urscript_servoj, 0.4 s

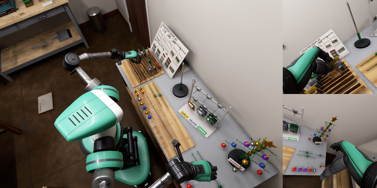R joints -2 128 36 95 114 -71 27, 505 -309 435, 0 0 -100, 100 0 0, 96, tips 15 -12 123, 21 106 124, 4 106 125, -13 107 122, -28 104 102. L joints 53 147 -79 121 21 22 89, 303 562 211, 39 -4 -92, -91 -16 -38, 0, tips 15 -40 124, 24 -52 125, 5 -51 125, -10 -42 56, -22 -42 51. Torso joints 224. Base. Camera 354 -392 1301, -5 51 -86, 98 -12 -13
servoj([-0.0353, 2.2294, 0.6281, 1.6555, 1.9921, -1.2471, 0.4646]) # right
rq_move(0) # right
set_thumb([0.015, -0.012, 0.123]) # right
set_index([0.021, 0.106, 0.124]) # right
set_middle([0.004, 0.106, 0.125]) # right
set_ring([-0.013, 0.107, 0.122]) # right
set_little([-0.028, 0.104, 0.102]) # right
servoj([0.9304, 2.5685, -1.3775, 2.1197, 0.3713, 0.3765, 1.5505]) # left
rq_move(255) # left
set_thumb([0.015, -0.040, 0.124]) # left
set_index([0.024, -0.052, 0.125]) # left
set_middle([0.005, -0.051, 0.125]) # left
set_ring([-0.010, -0.042, 0.056]) # left
set_little([-0.022, -0.042, 0.051]) # left
set_torso([0.224])
set_base([0.000, 0.000, 0.0000])

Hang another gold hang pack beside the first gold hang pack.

servoj([1.0302, 2.4551, -1.2922, 2.3487, 0.4108, 0.0079, 1.5242]) # left
set_thumb([0.016, -0.053, 0.119]) # left
set_index([0.022, -0.045, 0.122]) # left
set_middle([0.005, -0.044, 0.122]) # left
set_ring([-0.010, -0.043, 0.056]) # left
set_little([-0.021, -0.041, 0.051]) # left
set_base([0.000, 0.000, 0.0001])
